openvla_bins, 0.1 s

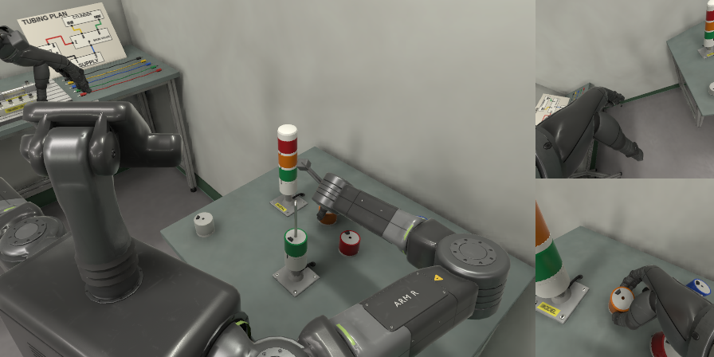R 164 85 1001, -21 56 80, 74 -45 51, 46, tips 15 14 125, 23 75 125, 6 75 125, -10 40 66, -21 39 59. L -471 -187 873, 5 78 62, -50 55 -66, 96, tips 15 12 123, 21 -106 124, 4 -106 125, -13 -107 122, -28 -104 102. Base. Camera 732, -5 -78 -62

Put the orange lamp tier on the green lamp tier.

128 126 126 128 125 126 78 128 129 127 128 128 128 128 128 128 128 128 128 128 128 128 128 128 128 128 128 128 255 128 128 128 128 128 128 128 128 128 128 128 128 128 128 128 128 128 128
